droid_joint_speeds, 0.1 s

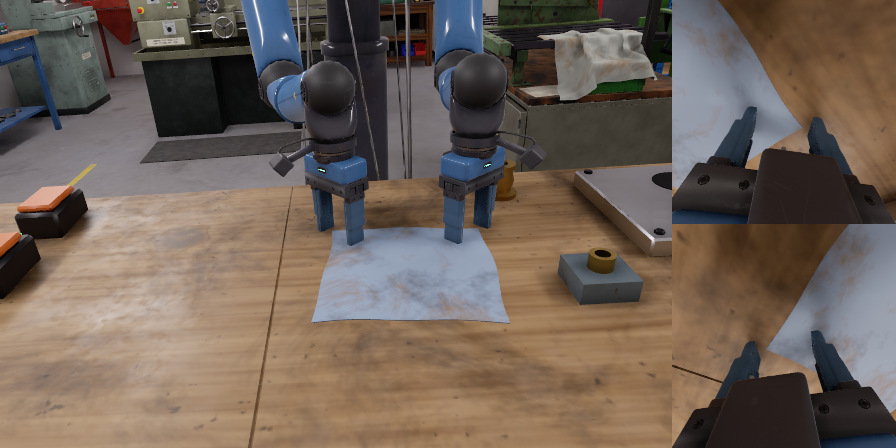R joints -17 27 80 1 -106 -113, 571 -59 13, 2 1 -100, 76 64 2, 62. L joints -8 27 80 1 -106 -132, 588 142 13, 2 -2 -100, -64 77 -2, 62. Torso joints 700. Camera 1310 -47 402, -89 -2 -46, 1 100 -6

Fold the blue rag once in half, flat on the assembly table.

[-0.04, 0.02, -0.01, -0.04, 0.04, 0.02, 0.71, 0.00, 0.03, -0.04, 0.07, 0.03, 0.02, 0.72, 0.000]
